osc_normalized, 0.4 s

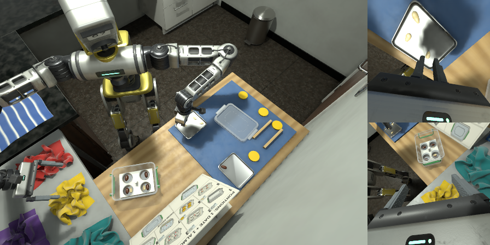R 511 -226 199, -1 71 -71, 100 1 0, 110. L 268 295 58, 0 0 -100, 86 -51 0, 22. Base. Camera 725 230 960, -45 6 -89, 15 99 -1

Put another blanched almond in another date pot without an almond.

[0.000, 0.000, 0.000, 0.000, 0.000, 0.000, -1.00, -0.015, -0.002, -0.029, 0.000, 0.000, 0.000, 0.61, 0.000, 0.000, 0.000]
